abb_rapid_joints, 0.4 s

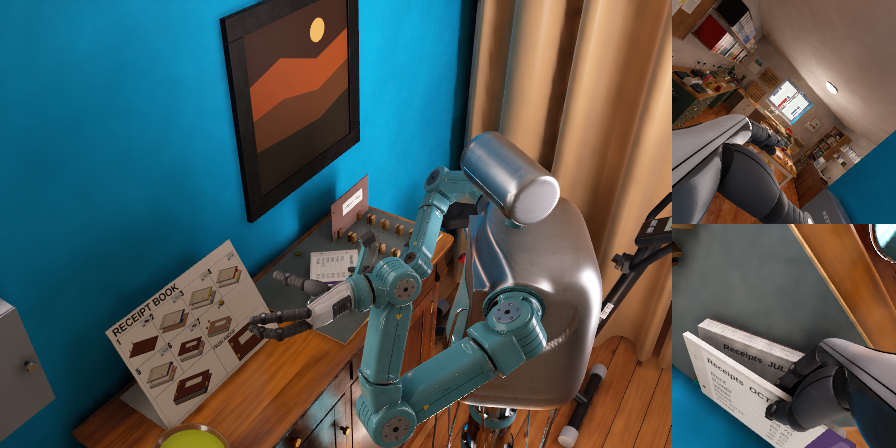R joints 46 57 -96 127 -14 -81 -68, 414 -287 79, 96 -28 4, 6 9 -99, 1, tips 16 37 125, 22 53 125, 6 52 125. L joints 65 32 1 128 -1 -105 102, 465 408 611, 99 -11 0, -11 -99 0, 96, tips 15 12 123, 21 -106 124, 4 -106 125. Torso joints 515. Base. Camera 229 1176 1339, 12 -80 -59, -99 -13 -3
T_ROB_R: MoveAbsJ [45.7,57.1,-95.7,127.3,-14.3,-81.4,-67.8], vmax, fine, tool0;
T_ROB_R: g_MoveTo 1.0;
T_ROB_R: Set_thumb [15.6,36.8,124.9];
T_ROB_R: Set_index [21.6,53.2,125.0];
T_ROB_R: Set_middle [5.7,52.4,125.0];
T_ROB_L: MoveAbsJ [64.6,31.6,1.4,128.0,-1.1,-105.3,102.1], vmax, fine, tool0;
T_ROB_L: g_MoveTo 96.0;
T_ROB_L: Set_thumb [15.1,12.0,123.1];
T_ROB_L: Set_index [21.2,-105.6,124.2];
T_ROB_L: Set_middle [4.1,-106.2,125.3];
Set_torso [514.7];
Set_base [0.0,0.0,0.0];

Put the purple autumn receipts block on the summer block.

T_ROB_R: MoveAbsJ [46.5,57.4,-95.0,128.0,-10.9,-81.0,-69.0], vmax, fine, tool0;
T_ROB_R: g_MoveTo 0.0;
T_ROB_R: Set_thumb [17.6,59.8,115.9];
T_ROB_R: Set_index [20.6,43.2,121.0];
T_ROB_R: Set_middle [4.7,42.4,120.0];
Set_base [0.0,-0.2,0.0];
